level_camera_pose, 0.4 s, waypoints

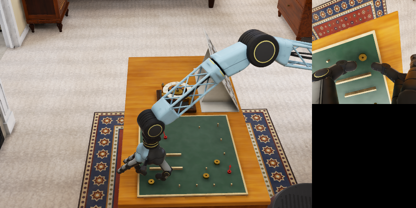R -30 1160 1039, -1 100 1, -94 -1 34, 36, tips 0 -30 158, 30 125 157, 0 28 160, -30 123 159. Camera 1205, -1 61 79, 100 1 0
R492790510499600501406499534036t500500500i500500500m500500500r500500500

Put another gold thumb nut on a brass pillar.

R492793507498600500406498533036t500500501r500503498
